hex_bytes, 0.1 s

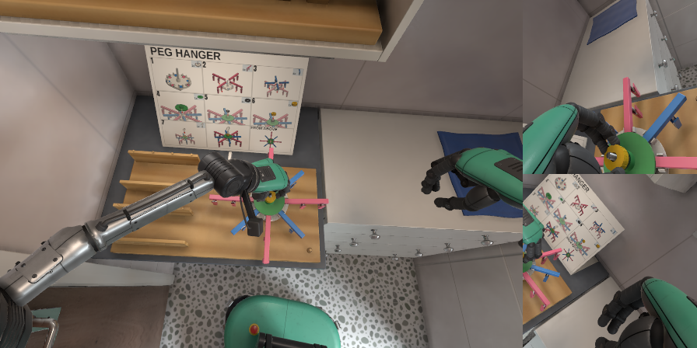R 314 387 138, 0 100 -1, -33 0 94, 10, tips 15 34 124, 24 59 125, 7 59 125, -10 40 66, -21 39 59. L 52 597 202, -1 100 0, -90 -1 -43, 22, tips 15 -30 124, 24 -67 125, 7 -66 124, -10 -42 56, -22 -41 51. Base. Camera 747, 5 92 40, 100 -6 0

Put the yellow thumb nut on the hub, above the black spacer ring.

800800800800800800E6E8008008008008008008008008008008008008008008007F98018067FF7FCA01ED7800800800800800800800800800800800800800800800800800800
